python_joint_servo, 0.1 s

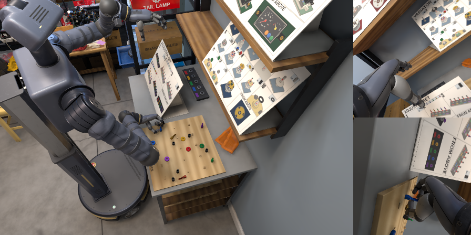R joints 27 26 -92 106 -32 -107 42, 384 -163 28, 29 -79 -55, 94 34 0, 12, tips 17 28 106, 17 66 108, 6 43 74, -10 40 66, -22 40 59. L joints 73 25 -41 125 42 -100 47, 511 45 492, 38 -15 -91, -85 34 -41, 96, tips 15 12 123, 21 -106 124, 4 -106 125, -13 -107 122, -28 -104 102. Torso joints 790. Base. Camera 74 -769 1082, 33 48 -81, 82 -57 -1
right.servo_j([0.474, 0.461, -1.606, 1.852, -0.559, -1.875, 0.736])
right.gripper.move(0.012)
right.move_thumb(0.017, 0.028, 0.106)
right.move_index(0.017, 0.066, 0.108)
right.move_middle(0.006, 0.043, 0.074)
right.move_ring(-0.010, 0.040, 0.066)
right.move_little(-0.022, 0.040, 0.059)
left.servo_j([1.270, 0.429, -0.716, 2.183, 0.733, -1.745, 0.814])
left.gripper.move(0.096)
left.move_thumb(0.015, 0.012, 0.123)
left.move_index(0.021, -0.106, 0.124)
left.move_middle(0.004, -0.106, 0.125)
left.move_ring(-0.013, -0.107, 0.122)
left.move_little(-0.028, -0.104, 0.102)
torso.move(0.790)
base.move(0.000, 0.000, 0.000)

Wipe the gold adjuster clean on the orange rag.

right.servo_j([0.461, 0.461, -1.589, 1.859, -0.573, -1.874, 0.720])
right.gripper.move(0.008)
right.move_thumb(0.017, 0.031, 0.105)
right.move_index(0.018, 0.062, 0.106)
right.move_middle(0.006, 0.043, 0.072)
right.move_ring(-0.010, 0.040, 0.064)
right.move_little(-0.021, 0.039, 0.058)
